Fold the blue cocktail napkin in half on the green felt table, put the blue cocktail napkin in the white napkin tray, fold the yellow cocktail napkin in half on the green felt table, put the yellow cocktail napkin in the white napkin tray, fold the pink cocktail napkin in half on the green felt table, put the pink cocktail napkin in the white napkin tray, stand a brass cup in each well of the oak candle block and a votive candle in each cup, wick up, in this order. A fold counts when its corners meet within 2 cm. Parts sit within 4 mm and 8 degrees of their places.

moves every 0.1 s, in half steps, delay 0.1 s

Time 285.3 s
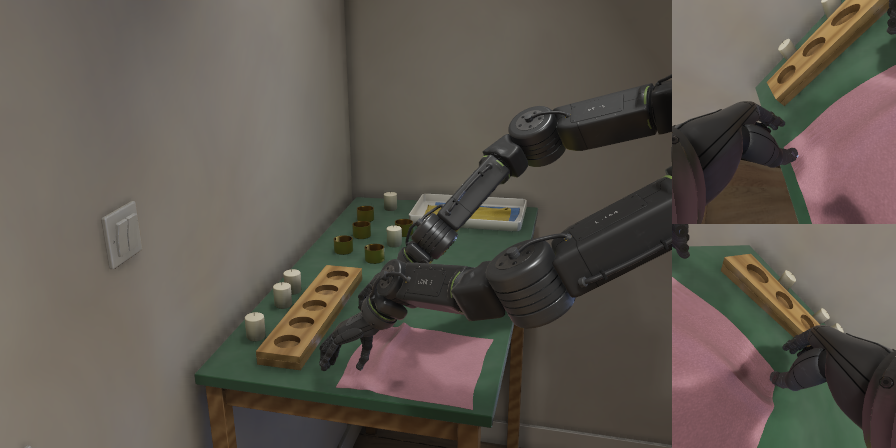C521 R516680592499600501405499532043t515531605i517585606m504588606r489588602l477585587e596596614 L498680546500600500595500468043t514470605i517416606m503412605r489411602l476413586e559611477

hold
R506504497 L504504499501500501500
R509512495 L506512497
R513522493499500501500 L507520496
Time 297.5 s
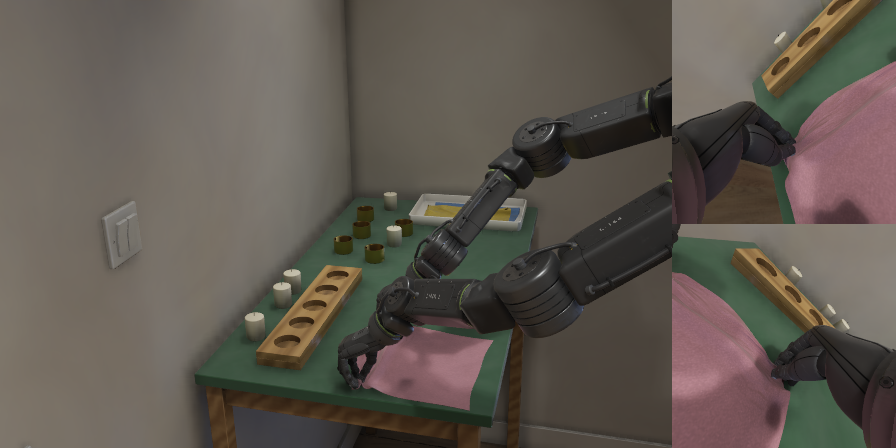C521 R518686589496600501406496533000t515536606i518549607m503544607r490538602l477576592e597601613 L500687545497600502595504468000t514465604i519457606m503458604r489462602l477460592e562615478

Rt500522491i498486495m501494496l500499500
Rt502533483i498480491m501491494
Rt504536480i498478490m501489494l500498500
Rt504535480l500498501
hold
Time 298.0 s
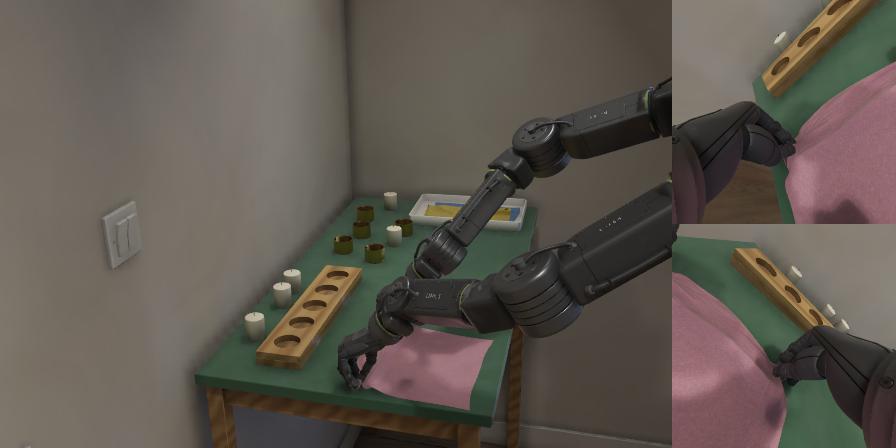C521 R518686590496600501406495533000t514539605i518548607m502543606r490538602l477574592e597601613 L500687545497600502595504468000t514465604i519457606m503458604r489462602l477460592e562615478

hold
Rl501500500
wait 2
R507500499 L504498496500500503500
R509492498501500501500 L509490495
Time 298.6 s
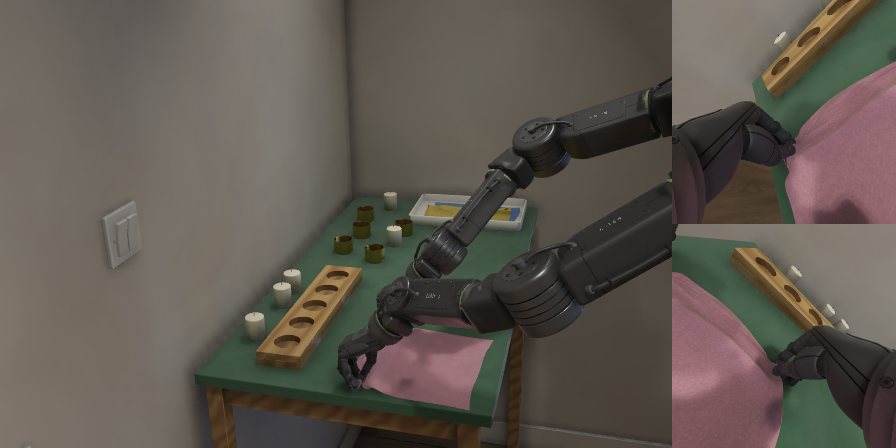C521 R518686590496600501406495533000t515540605i519549607m502541605r490538602l477573592e597601613 L500687545497600502595504468000t514465604i519457606m503458604r489462602l477460592e562615478

R514480495503500503500 L517478492501502507500
R519468494503500506500 L524466491502502509500i496521490
R526460493502500509500 L533458489504502510500
R529460493504500510500m502494496 L536458489504500510500t505472484m501508496
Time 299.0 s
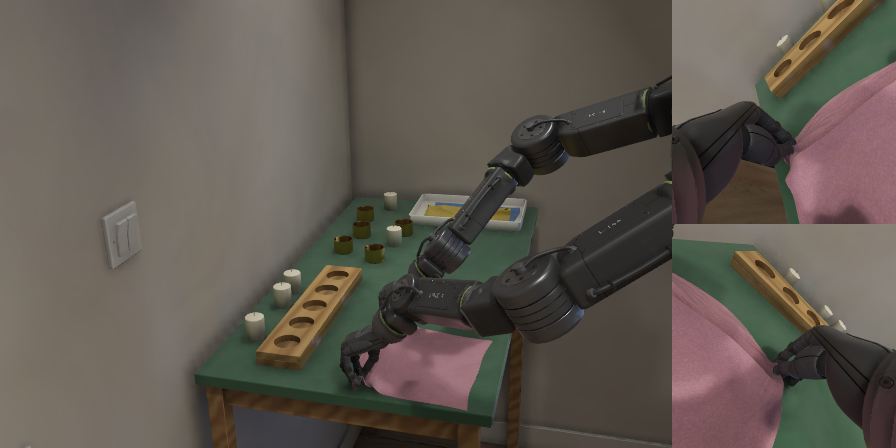C521 R520684589494600502406494533000t515541604i520550607m502540604r490538602l477573592e598600615 L502684544494600502594506468000t512463603i519457606m503458604r489462602l477460592e562615473

R529466493504500510500 L534464490504500510500
R524472494504500510500 L530474491502500509500
R519482497 L520484492t507474485
hold
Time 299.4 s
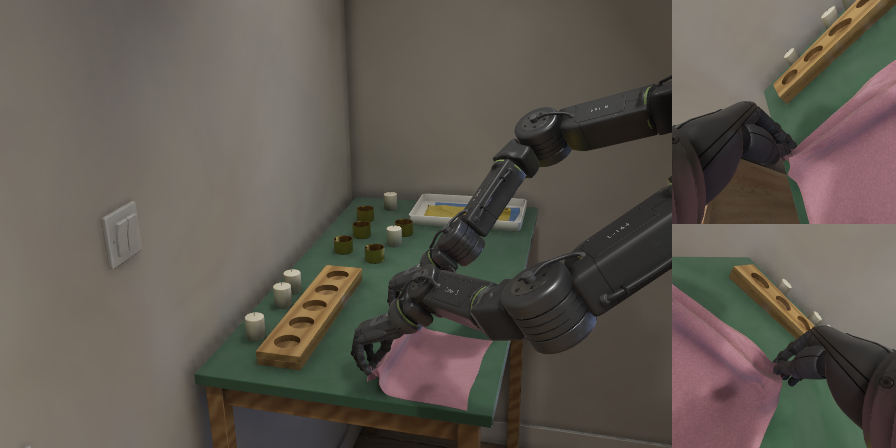C521 R524678588489599504406488533000t515542604i520550607m502540604r490538602l477573592e601598620 L507678542488599504594513468000t510461603i518461604m503455605r489462602l477460592e562614466

hold
R503498500
L503498500
hold
hold
hold
hold
Ri496475489
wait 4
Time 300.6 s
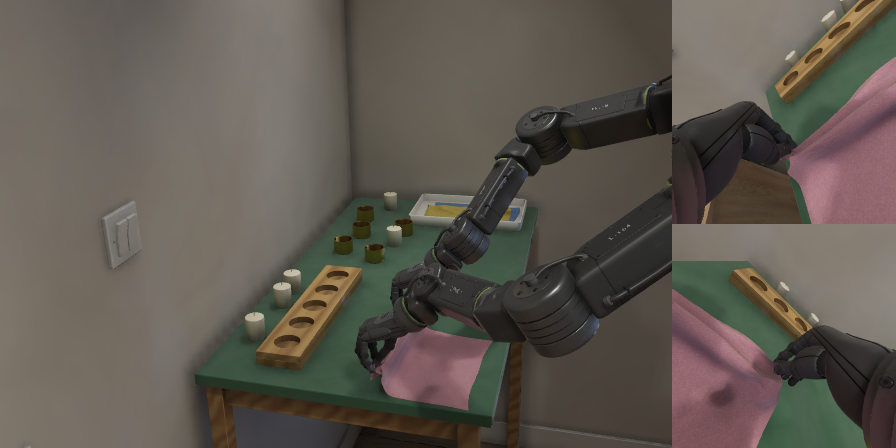C521 R525677588487599505406486532000t515542604i519551607m502541604r490538602l477573592e601597622 L508677542487599504594513468000t510461603i518462604m503455605r489462602l477460592e563614464

hold
hold
hold
hold
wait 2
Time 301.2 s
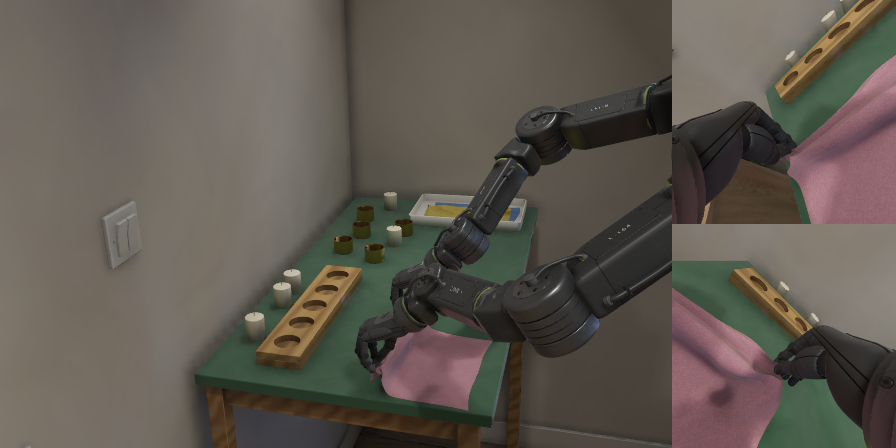C521 R525677588487599505406486532000t515542604i519550607m502541604r490538602l477573592e601597622 L508677542487599504594513468000t510461603i518462604m503455605r489462602l477460592e563614464

hold
hold
Rt503530482
hold
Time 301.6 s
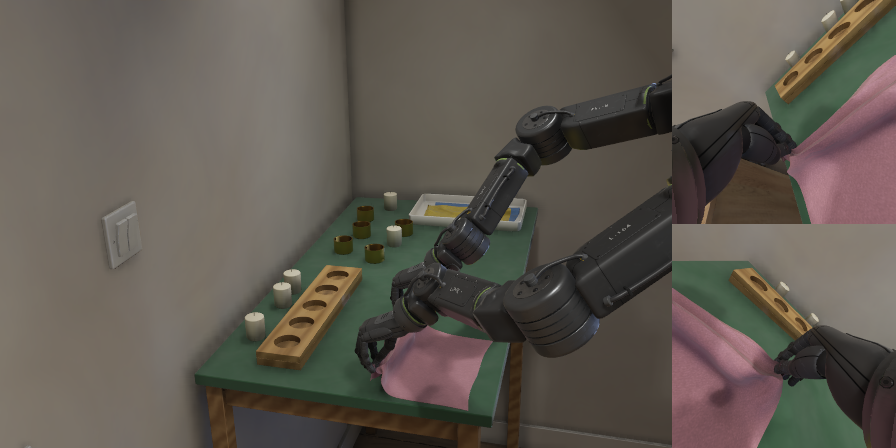C521 R525677588487599505406486532000t515543604i519551608m502540604r490538602l477573592e601597622 L508677542487599504594513468000t510461603i518462604m503455605r489462602l477460592e563614464

hold
hold
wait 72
L503496500
R507490499501500501500e499492501 L507490499500500503500
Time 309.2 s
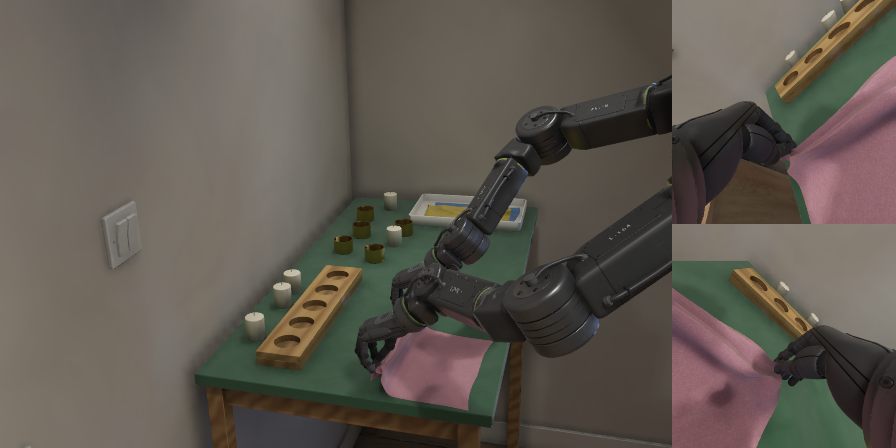C521 R525677588487599505406486532000t515543604i519551608m502540604r490538602l477573592e601597622 L508677542487599504594513468000t510461603i518462604m503455605r489462602l477460592e563614464

R511480498501500504500e497484506 L513480496501500504500
R519466494501500507500e502480514 L520468492502500509500
R524456491504498510500e508480520 L529458490504500510500
R533454489504498513500 L536454489505500514500
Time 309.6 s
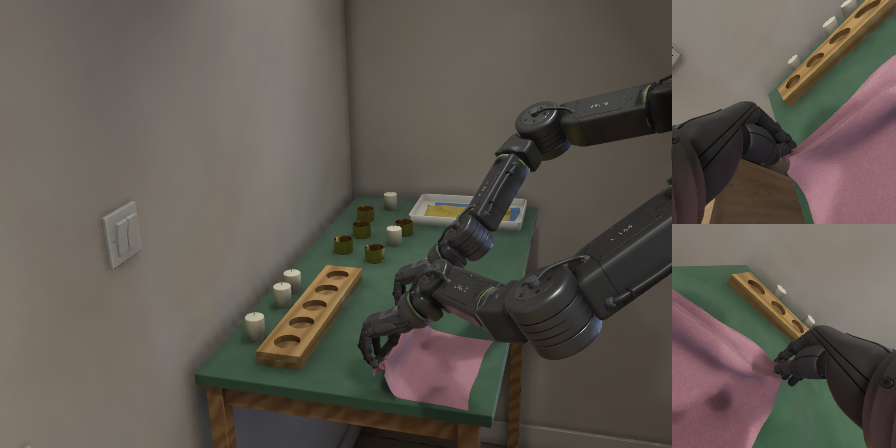C521 R526674587485599505407484532000t515543604i519551608m502540604r490538602l477573592e601595623 L510674541484599505593517468000t510461603i518462604m503455605r489462602l477460592e563614463

R540458488506500516500 L542458486506500516500e509494465
R546470485506500519500 L549470485506500519500
R549484485506500519500 L552484482506500519500
R550498484506500521500 L552498482508500520500
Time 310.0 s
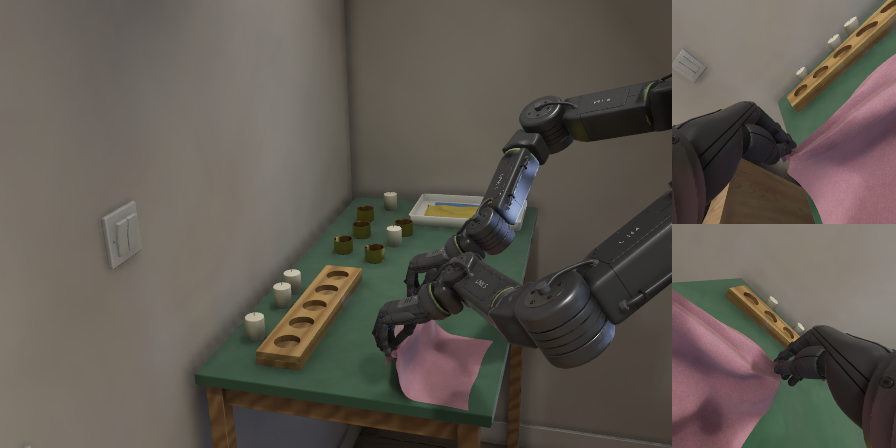C521 R532667585476597509409474531000t515543604i519551608m502540604r490538602l477573592e604593627 L516667539475596508591526468000t510461603i518462604m503455605r489462602l477460592e564613456

R550508484506500521500 L549508482508500520500
R550516484506500521500 L549516482508500520500
R550520484508500520500e512536495 L549522482506500519500
R553524484505500517500 L550526484505500517500
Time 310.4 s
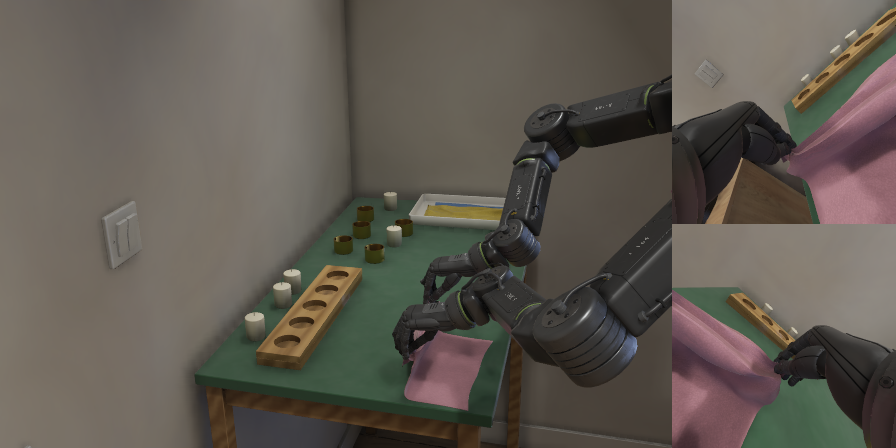C521 R540669583465593512412463530000t515543604i519551608m502540604r490538602l477573592e607598628 L524668536464593512588538470000t510461603i518462604m503455605r489462602l477460592e569617451

R553528484 L550528484e523522487
R550532484501500507500e527550497 L549532482e520518490
R549536485e536556497 L547536484501500504500e519516491
R543538488e541560497 L540538485
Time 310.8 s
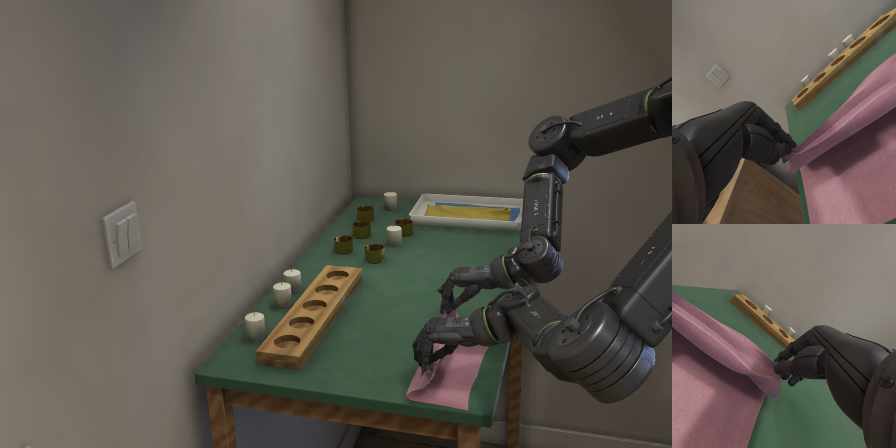C521 R548673580459590514415456529000t515543604i519551608m502540604r490538602l477573592e610604628 L531673534459590514585544470000t510461603i518462604m503455606r489462602l477460592e573621448

R537536490e540554496 L535536487
R529532493e534544496 L527530491
R523524495e527534497 L520524492
R514514498500500500500e517520498 L513514493
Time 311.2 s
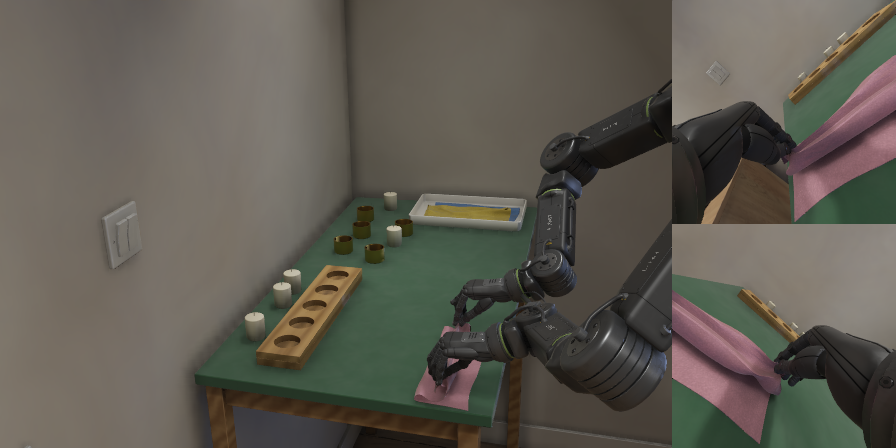C521 R553679578458590514415456529000t515543604i519551608m502540604r490538602l477573592e616613627 L537679532458590514585545471000t510461603i518462604m503455606r489462602l477460592e577623447

L507508496
R503502500
R503500500
hold
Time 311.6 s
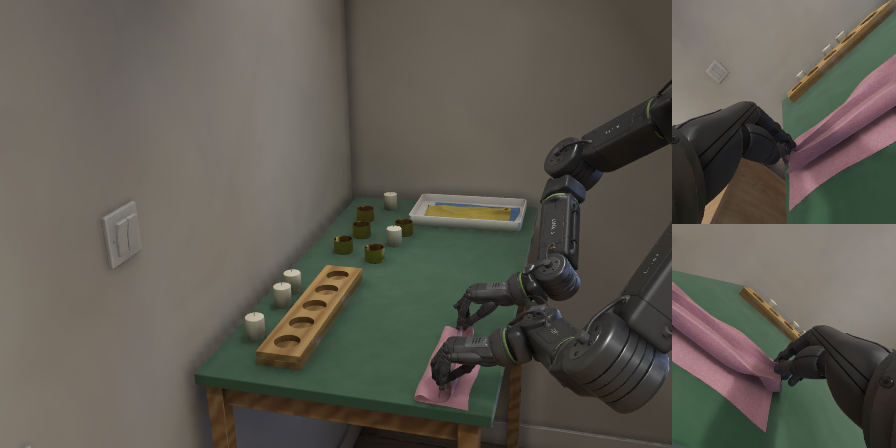C521 R555680578459590514415456529000t515543604i519551608m502540604r490538602l477573592e619616627 L538681531458590514585545471000t510461603i518462604m503455606r489462602l477460592e577624447

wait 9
R504494499500500497500 L504492499500500497500
R507488499499500496500e507500507 L509486498499500493500
R511480498498500491500e509498510 L513480496496498490500
R517476495496500487500e509496513 L517476495496498487500
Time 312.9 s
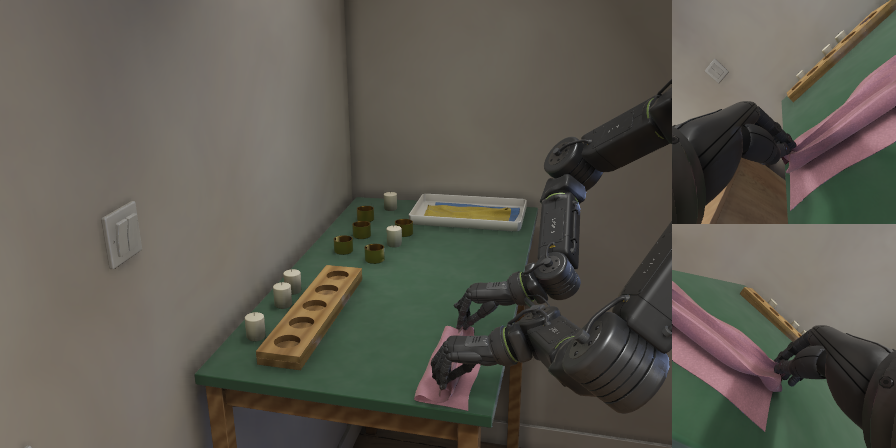C521 R555680578460590514414457529000t515543604i519551608m502540604r490538602l477573592e619616627 L538680531459590514585543471000t510461603i518462604m503455606r489462602l477460592e577624447

R523478492496500484500e514498512 L523478492494498484500
R527484491495500483500e521506511 L527482491495500483500
R532492490494500484500e531518507 L532490490495500483500
R532498490494500484500e538528503 L536496489495500483500
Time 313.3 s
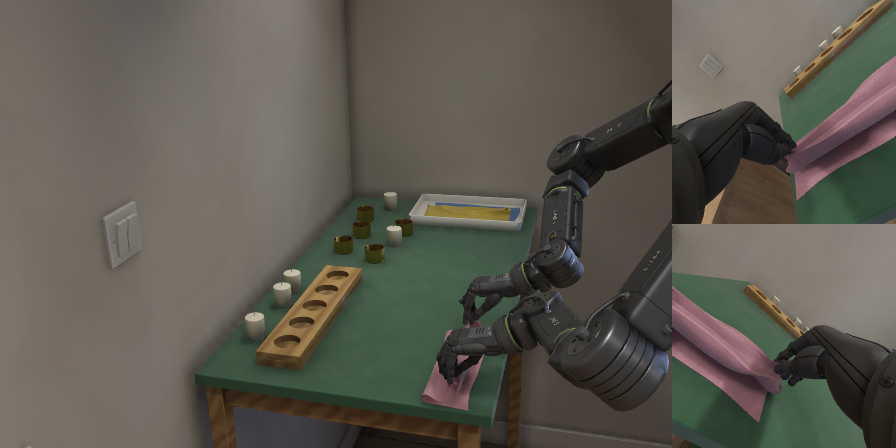C521 R558677577467594512411465530000t515543604i519551608m502540604r490538602l477573592e621615630 L541677530467594511589535470000t510461603i518462604m503455606r489462602l477460592e576622445

R533502489495500486500e541532500 L536502489494500484500
R533506491495500486500e541534497 L535506487494500484500
R532512490496500487500e533526497 L532512490495500486500i497516491
R529518493496500487500 L529518490496500487500
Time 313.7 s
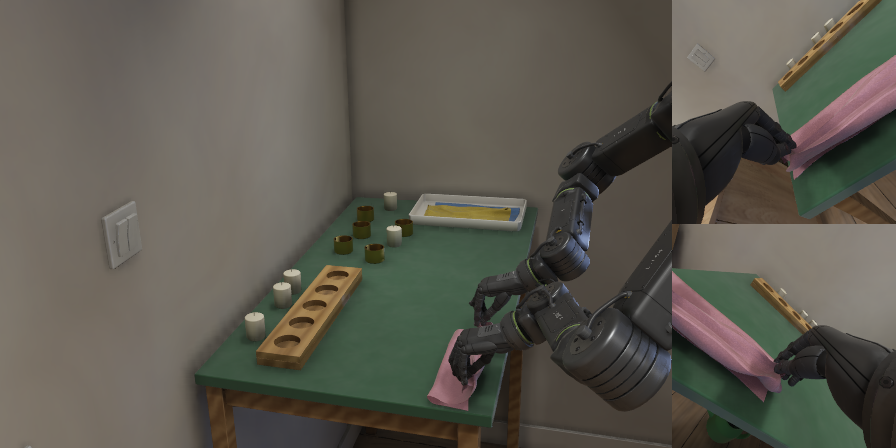C521 R564677575476597509409474531000t515543604i519551608m502540604r490538602l477573592e628620630 L547677528476597508592526469000t510461603i518462604m503455606r489462602l477460592e576621444

R524522494496500490500 L523520492496500490500
R520522495498500491500 L519522494498500491500
R516520496 L514520495497500494500
R510516496499500496500 L510516496499500496500
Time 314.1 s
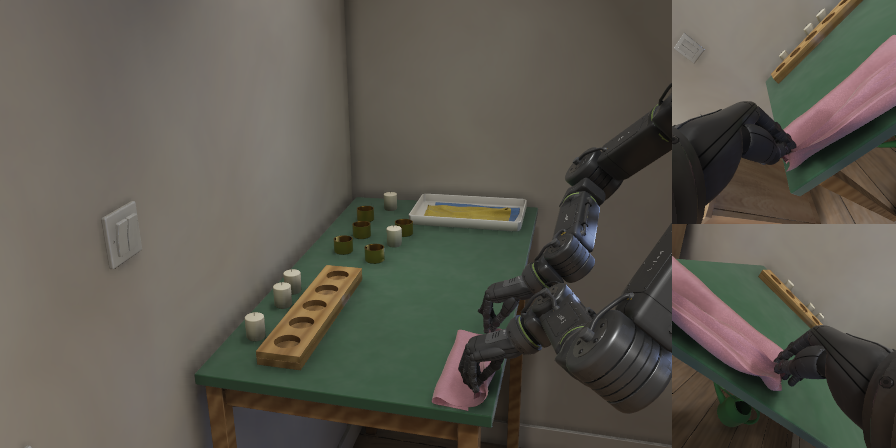C521 R568680574482598506407481531000t515543604i519551608m502540604r490538602l477573592e631623629 L551680527482598506593519469000t509460602i518462604m503454606r489462602l477460592e577622443

hold
R504504499 L504504499
hold
hold
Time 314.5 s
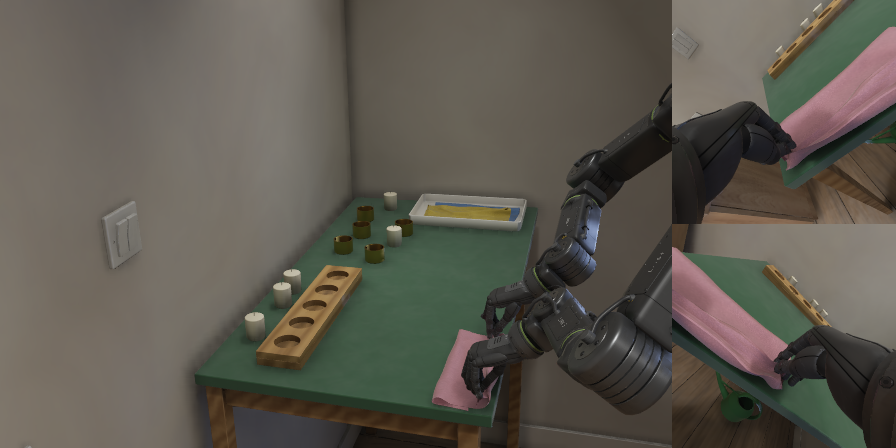C521 R569682573484598506407483532000t515543604i519551608m502540604r490538602l477573592e631623629 L552682527484599506593517469000t509460602i518462604m503454606r489462602l477460592e578622443

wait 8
R500488500 L500488500
R497476500e508504500 L497476500
R493458498e547538486 L493460501
R489446500e587574461 L489448502499502501500
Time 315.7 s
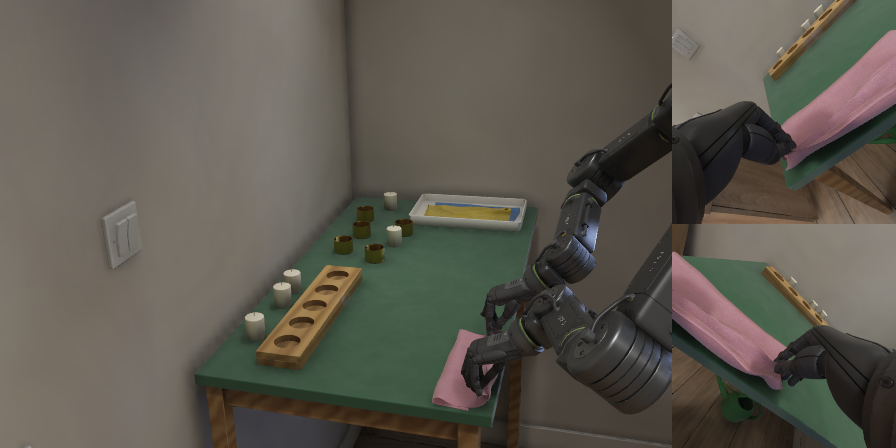C521 R568680573484598506407483531000t515543604i519551608m502540604r490538602l477573592e631623629 L552680527484599506593517469000t509460602i518462604m503454606r489462602l477460592e577622443

R484440506e606594432 L486438505
R481438512e603596408 L483436508
R480440516501502501500e587590385 L478438509
R475442517e568582361 L474438510
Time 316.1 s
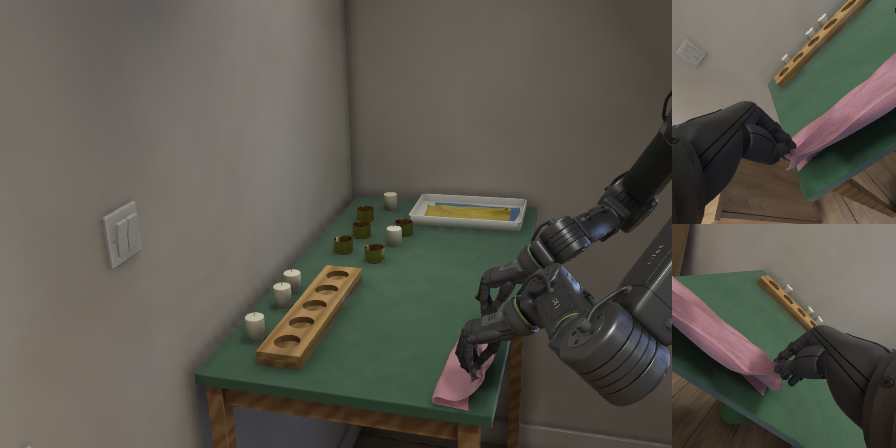C521 R565670573484599505406483531000t515543604i519551608m502540604r490538602l477573592e645636620 L549671527483598505593517468000t509460602i518462604m503454606r489462602l477460592e575618442

R471444519501504499500e545570339 L468440510500500497500
R468446518e520554321 L465442513499500496500
R465450518500502497500e497536313 L461446514499500496500
R462452518500502497500e474516318 L460448515499500496500
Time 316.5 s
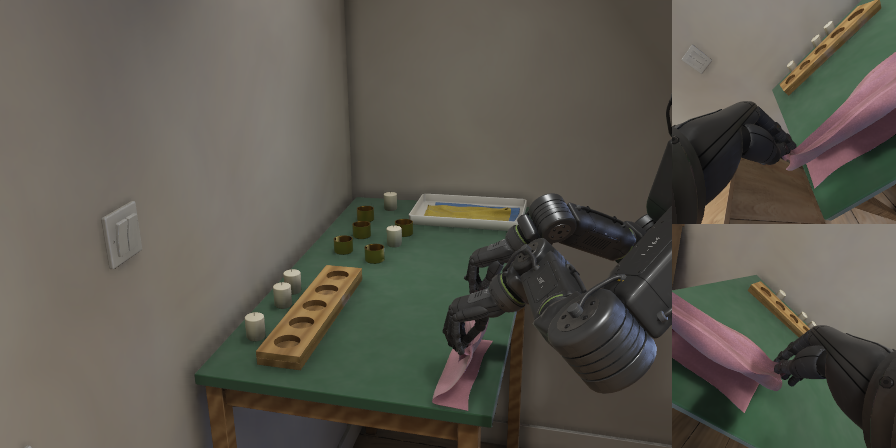C521 R560661575485599505407484532000t515543604i519551608m502540604r490538602l477573592e654648597 L544661529485599505593516468000t509460602i518462604m503454606r489462602l477460592e571614443

R462456518500502497500e456498340 L457450515
R471466513e460490385 L458454517
R484480509501500499500e473490435 L470468511
hold
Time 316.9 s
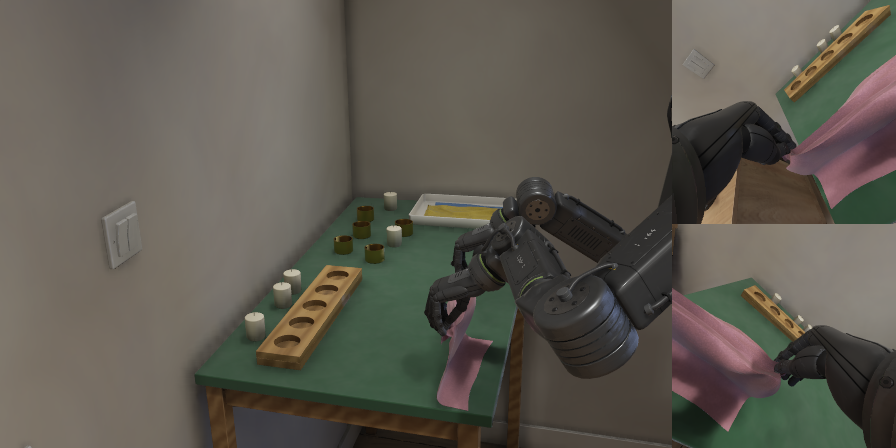C521 R554654578487599504406486532000t515543604i519552608m502540604r490538602l477573592e649650570 L537654532487599505594514468000t509460602i518462604m503454606r489462602l477460592e567610446

hold
hold
hold
hold
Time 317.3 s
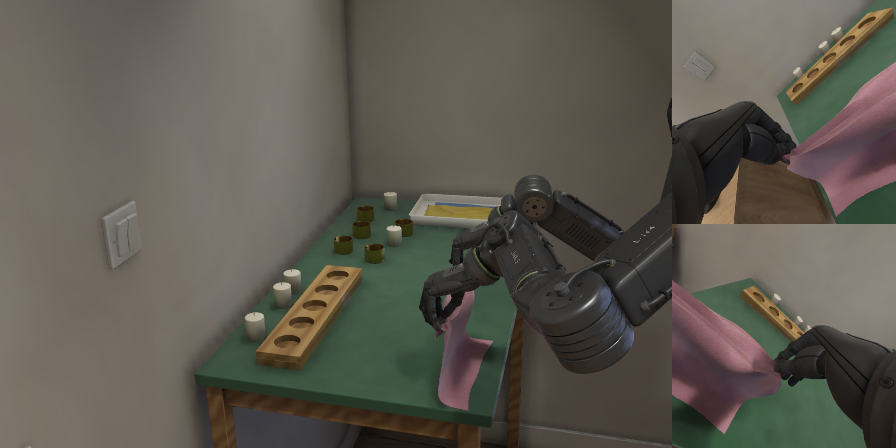C521 R553654578487599505406486532000t515543604i519552608m502540604r490538602l477573592e647649567 L536652532487599505594514468000t509460602i518462604m503454606r489462602l477460592e566609446

hold
hold
hold
hold
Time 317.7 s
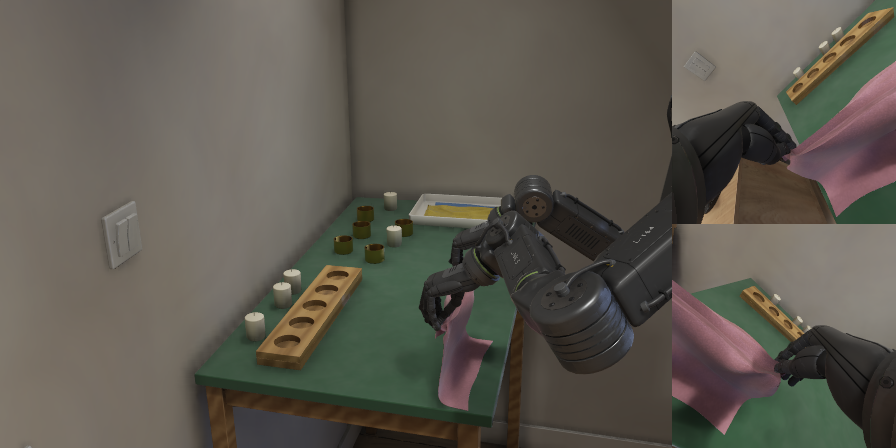C521 R553654578487599505406486532000t515544604i519552608m502540604r490538602l477573592e647649567 L535652532487599505594514468000t509460602i518462604m503454606r489462602l477460592e566609446

hold
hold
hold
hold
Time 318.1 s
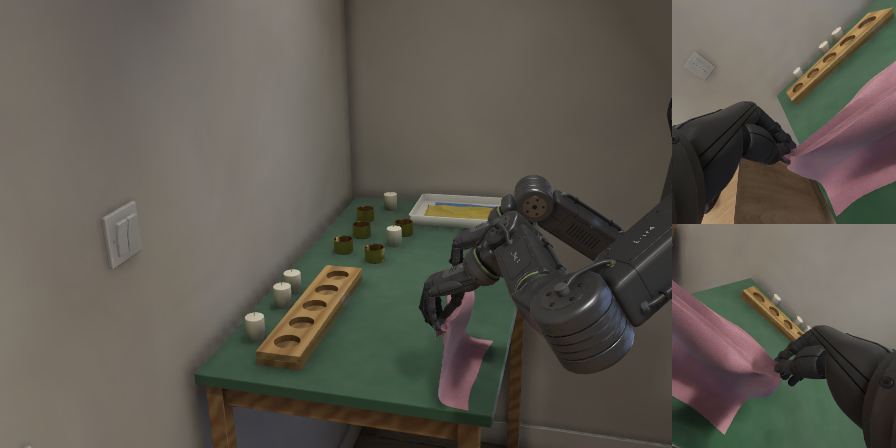C521 R553654578487599505406486532000t515544603i519552608m502540604r490538602l477573592e647649567 L535652532487599505594514468000t509460602i518462604m503454606r489462602l477460592e566609446

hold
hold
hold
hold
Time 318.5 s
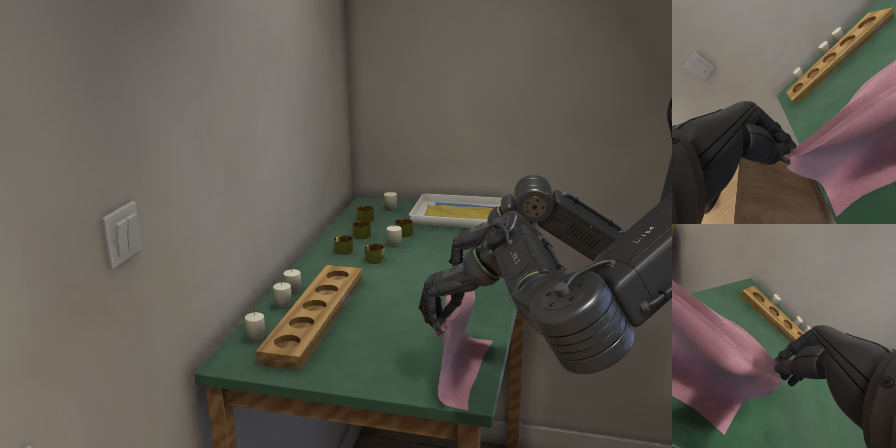C521 R553654578487599505406486532000t515544603i519552608m502540604r490538602l477573592e647649567 L535652532487599505594514468000t509460602i518462604m503454606r489462602l477460592e566609446

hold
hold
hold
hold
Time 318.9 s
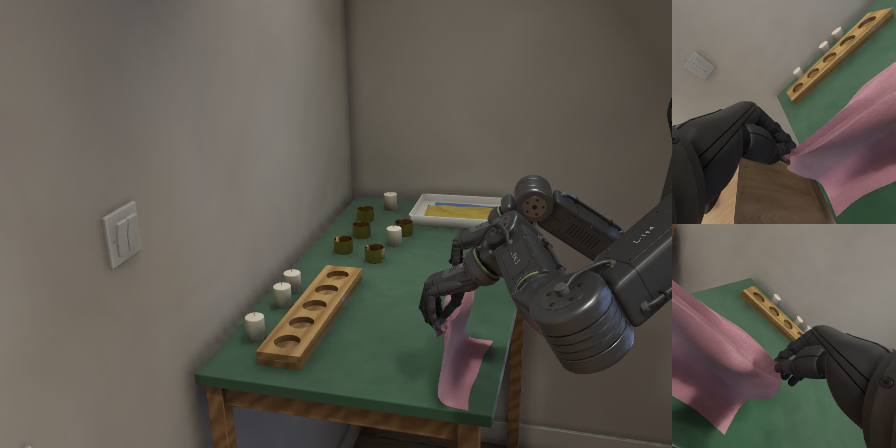C521 R553654578487599505406486532000t515544603i519553608m502540604r490538602l477573592e647649567 L535652532487599505594514468000t509460602i518462604m503454606r489462602l477460592e566609446

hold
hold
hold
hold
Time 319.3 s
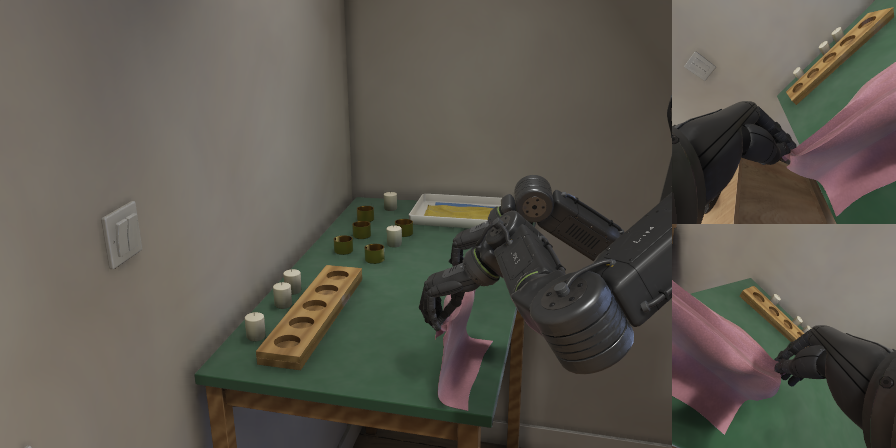C521 R553654578487599505406486532000t515544603i519552608m502540604r490538602l477573592e647649567 L535652532487599505594514468000t509460602i518462604m503454606r489462602l477460592e566609446

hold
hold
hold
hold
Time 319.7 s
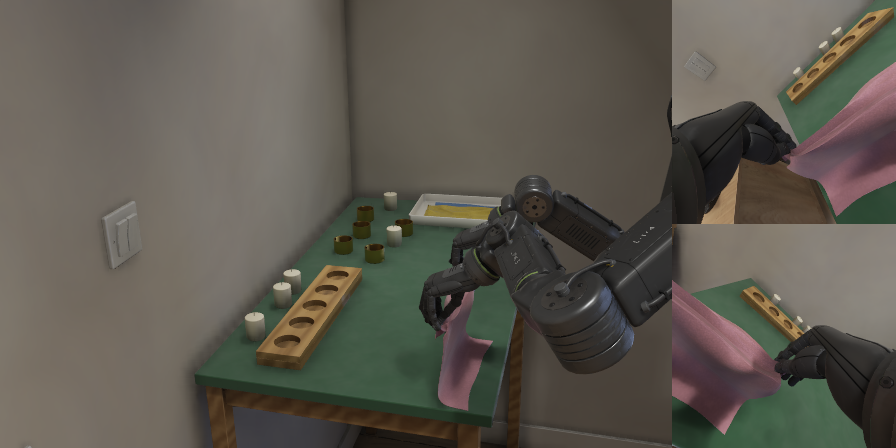C521 R553654578487599505406486532000t515544603i519552608m502540604r490538602l477573592e647649567 L535652532487599505594514468000t509460602i518462604m503454606r489462602l477460592e566609446

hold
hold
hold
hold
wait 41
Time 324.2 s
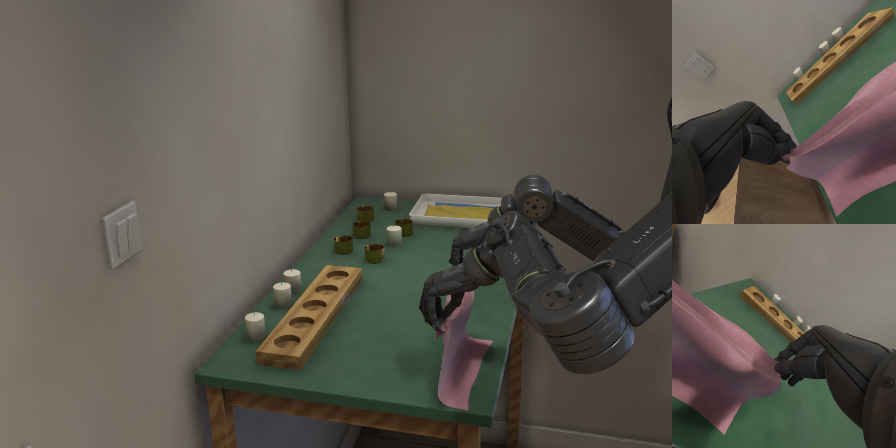C521 R553654578487599505406486532000t515544603i519552608m502540604r490538602l477573592e647649567 L535652532487599505594514468000t509460602i518462604m503454606r489462602l477460592e566609446

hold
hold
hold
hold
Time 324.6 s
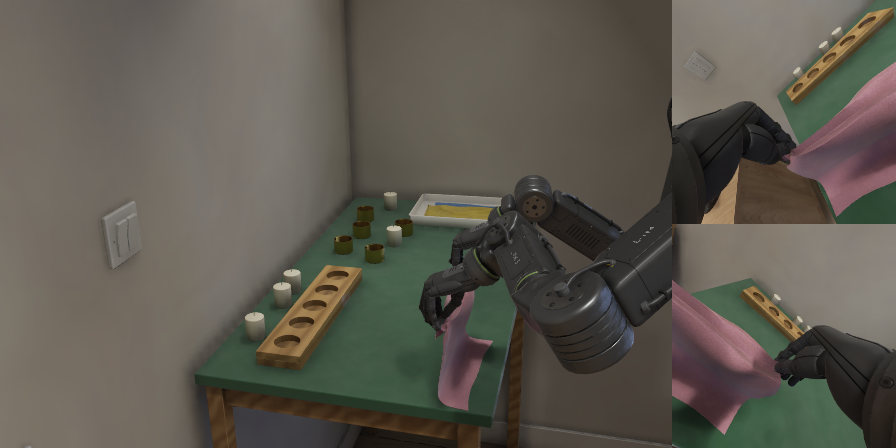C521 R553654578487599505406486532000t515544603i519552608m502540604r490538602l477573592e647649567 L535652532487599505594514468000t509460602i518462604m503454606r489462602l477460592e566609446

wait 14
R491500502e488500511 L496500504
R480504508e478498523 L486506508
R463508513e466498540 L471514513
R450514519e457494553 L458520517
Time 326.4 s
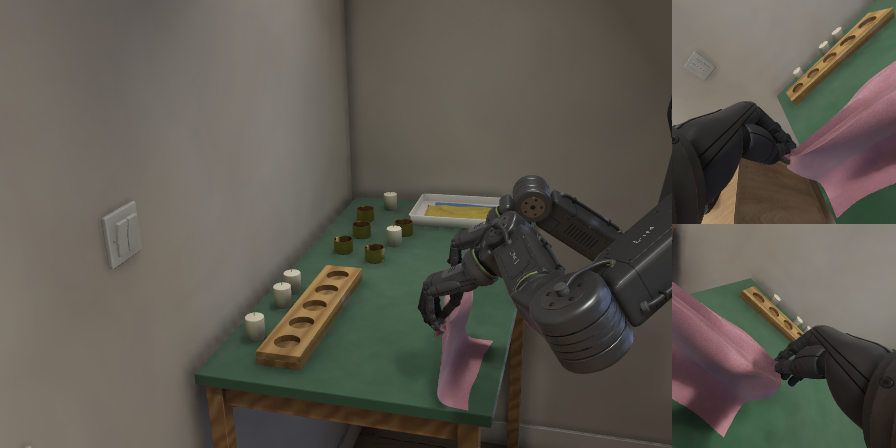C521 R552654578487599505406486532000t515544603i519552608m502540604r490538602l477573592e646649568 L535653533487599505594514468000t509460602i518462604m503454606r489462602l477460592e566609447

R443520520e452492560 L452526519
R441524522e452488563 L450530519499498499500
R444530522499500499500e454486559 L451534518499500496500
R447536522497500494500e454482545 L452538519497500494500
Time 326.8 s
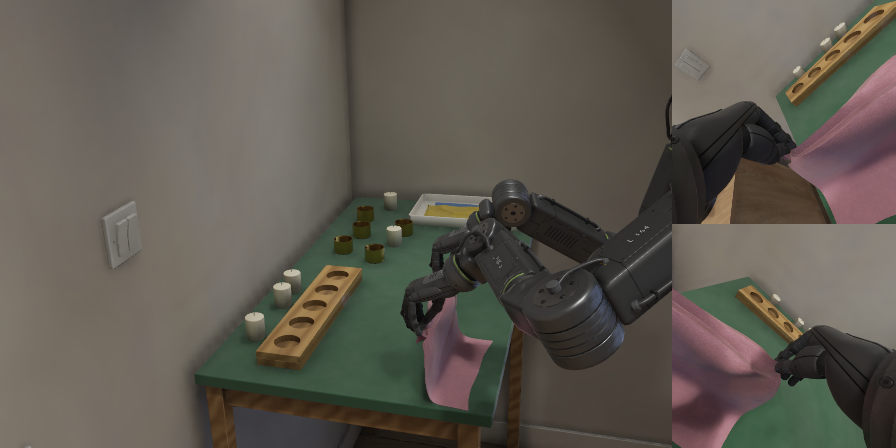C521 R543657581487599505406486532000t515544603i519552608m502540604r490538602l477573592e639648577 L527657535487599504594514468000t509460602i518462604m503454606r489462602l477460592e565610451

R450540522496500493500e453482529 L453540516497500494500
R450542519495500491500e452478528 L454542518498500491500
R451544518496500490500e449476536 L453542516496500490500
R451544518496500490500e447470543 L451542518498500489500
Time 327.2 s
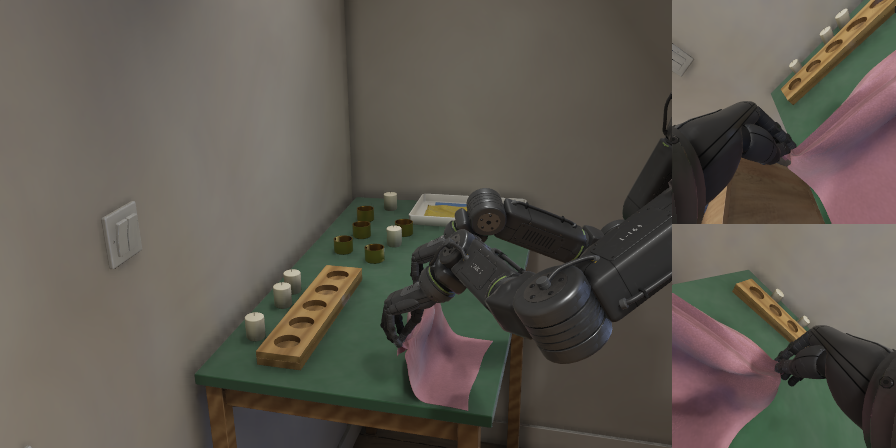C521 R534663585491600503406491532000t515544603i519552608m502540604r490538602l477573592e631645583 L519664538491600503594509467000t509460602i518462604m503454606r489462602l477460592e563611456

R451544518495500488500e443464541 L451542518496500487500
R450544519493500487500e438458538 L453544516496498487500
R450546519494500484500e433454534 L453544516495498486500
R450546519494500484500e430448527 L453544516495500486500
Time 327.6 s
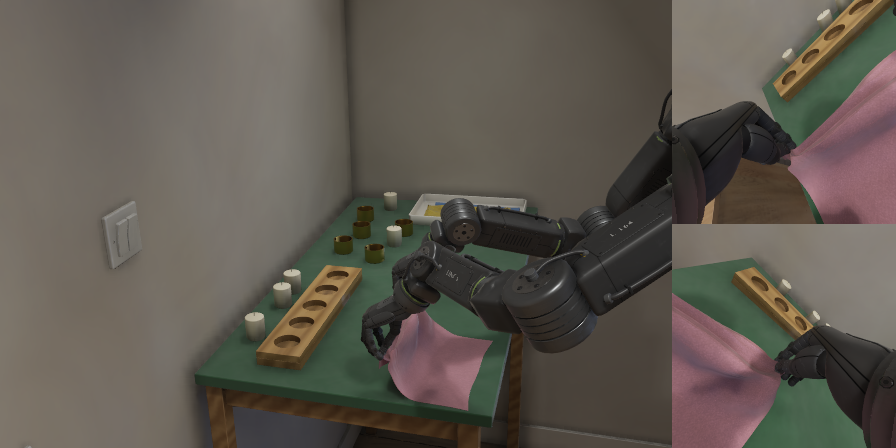C521 R525671587498600501405498533000t515544603i519552608m502540604r490538602l477573592e623640590 L511671541499600500595501467000t509460602i518462604m503454606r489462602l477460592e561612464

R450544519495500486500e427442518 L451544518495500486500
R451540521495500486500e426438503 L451542518495500486500
R452536519495500488500e425436490 L453536516495500488500
R455532517496500490500e429430479 L457530515498500491500
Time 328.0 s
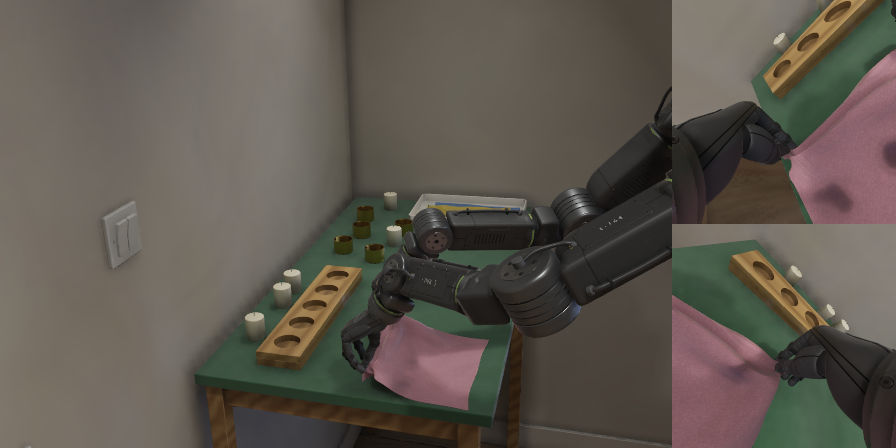C521 R517679590508600498406508532000t515545603i519553608m502540604r490538602l477573592e611631593 L502679544508600497594491468000t509460602i518462604m503454606r489462602l477460592e560612475

R464524511e436434477 L464524511497500494500
R473516509499500496500e446438479 L473518509
R487508507e464456487 Lm501512494
hold
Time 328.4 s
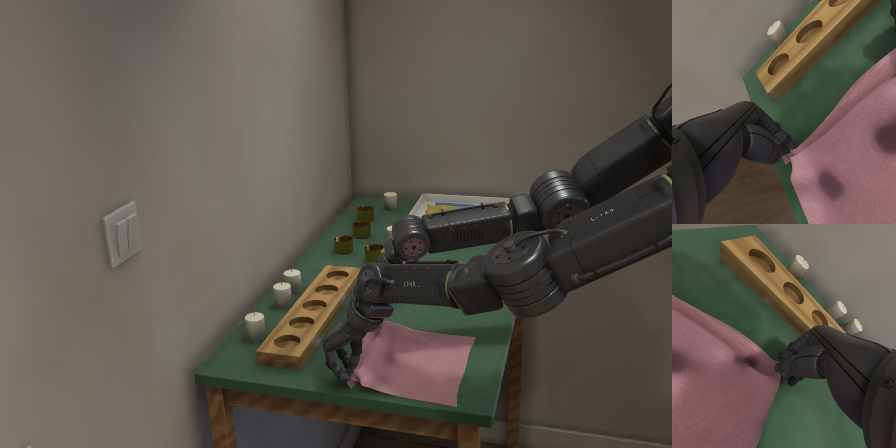C521 R510684593513599496406514532000t515545603i519553608m502540604r490538602l477573592e601621591 L496684546513599496594486468000t509460602i518462604m503454606r489462602l477460592e560612488

hold
hold
hold
hold
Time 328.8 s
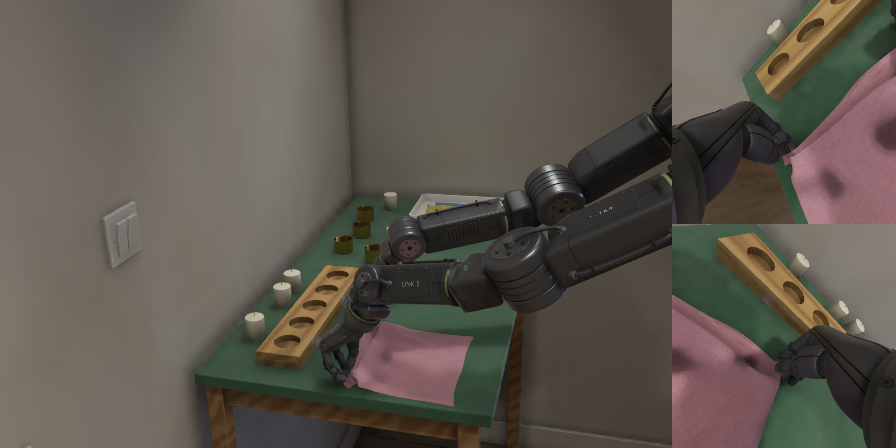C521 R509684593513599496406514532000t515545603i519553608m502540604r490538602l477573592e599619590 L495684547513599495594486468000t510460602i518462604m505454606r489462602l477460592e561611490

hold
hold
R504496499
L503498497
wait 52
Re497490508
Re495484518
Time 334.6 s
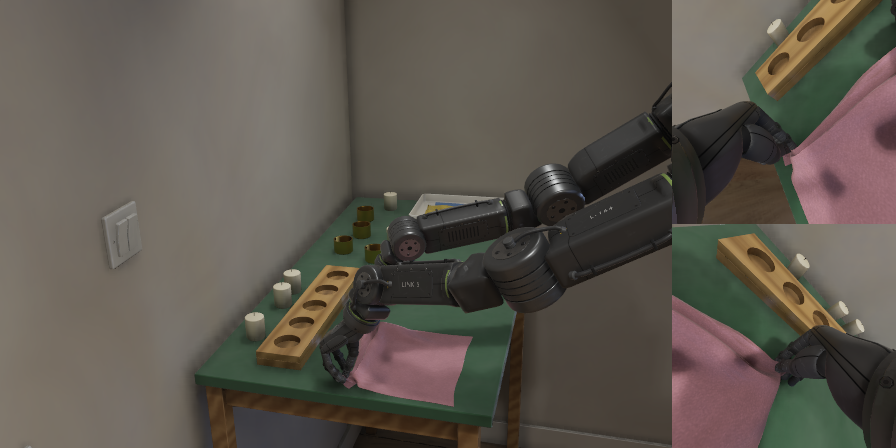C521 R509684593513599496406514532000t515545603i519553608m502540604r490538602l477573592e599619590 L495685547513599495594486468000t510460602i518462604m505454606r489462602l477460592e561611490

Re492478527
Re489472526
Re488468525
Re485466522
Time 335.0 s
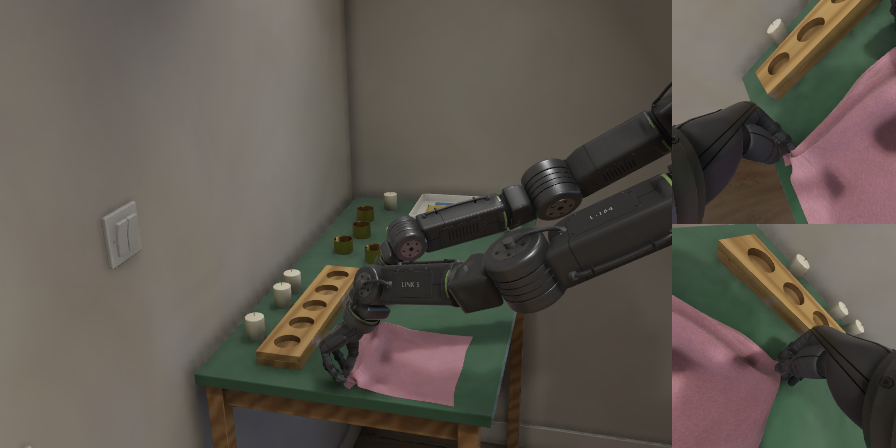C521 R509684593513599496406514532000t515545603i519553608m502540604r490538602l477573592e598616594 L495685547513599495594486468000t509460602i518463604m505454607r489462602l477460592e561612490

Re485464516
R504496502e484464509
Re483464505
R504496502500500500500e482464501
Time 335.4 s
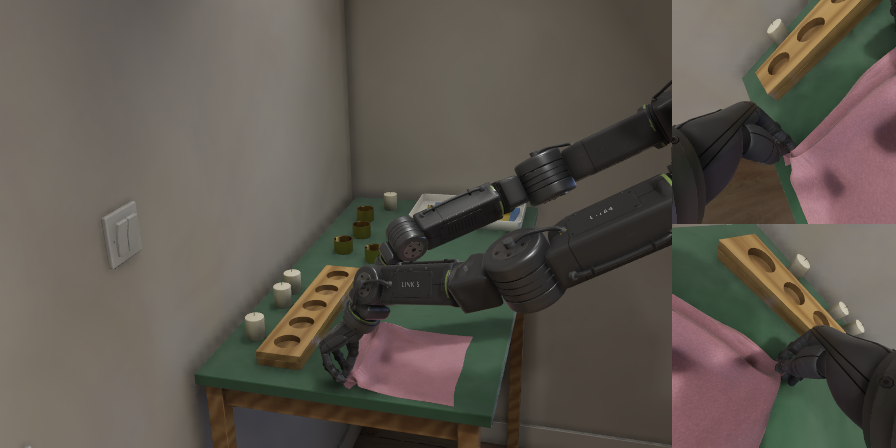C521 R509685593513599496406514532000t515545603i519553608m502540604r490538602l477573592e596611598 L495685546513599495594486468000t509460602i518463604m505454607r489462602l477460592e561612490

Re482464498
Re483464494
Re482466489
Re485468487
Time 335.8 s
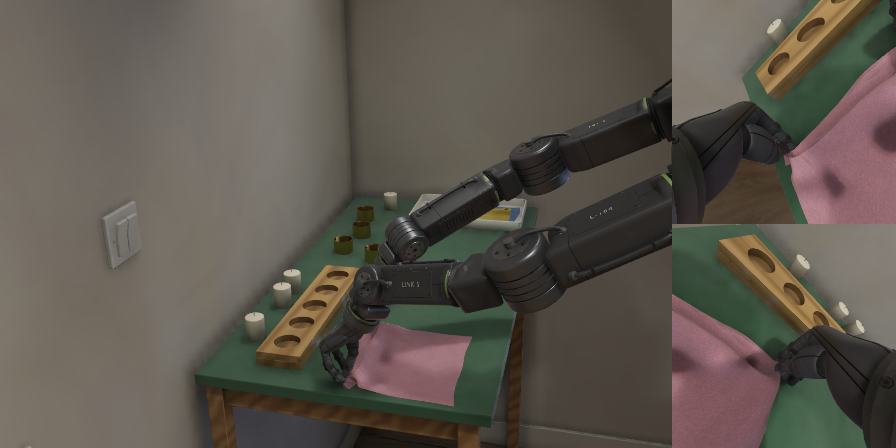C521 R509685593513599496406514532000t515545603i519553608m502540604r490538602l477573592e593605599 L495685547513599495594486468000t509460602i518463604m505453607r489462602l477460592e561612490

Re484470482
Re487476482
hold
hold
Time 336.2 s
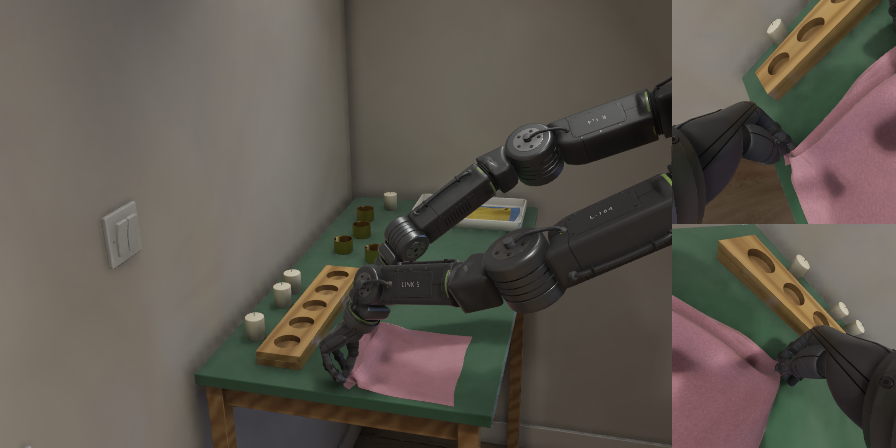C521 R509685593513599496406514532000t515545603i519553608m502540604r490538602l477573592e590600597 L495685547513599495594486468000t509460602i518463604m505453607r489462602l477460592e561612490

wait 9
R506496500
hold
hold
hold
hold
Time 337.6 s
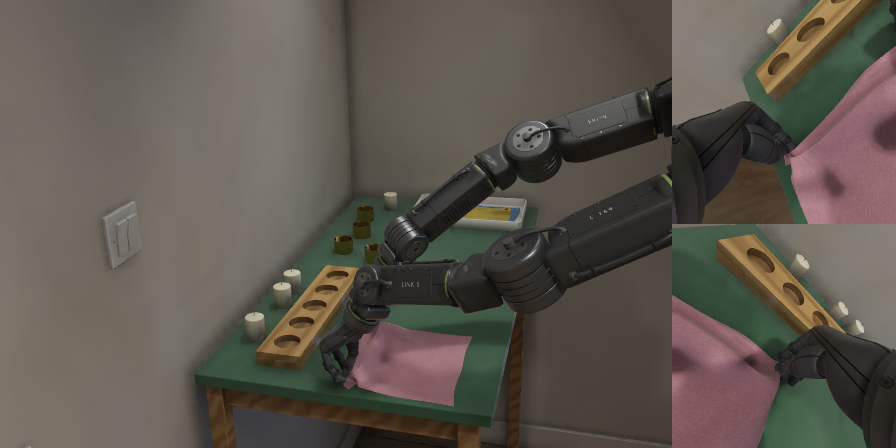C521 R509684593513599496406514532000t515545603i519553608m502540604r490538602l477573592e590599597 L495685547513599495594486468000t509460602i518463604m505453607r489462602l477460592e561612490

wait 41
L504496499
R506494500503500506500 L506494497501500504500
R507490499504500513500 L509490498504500510500
R514484498508500520500 L513486496506500519500
R520480495509500524500e501458540 L516480494507500526500
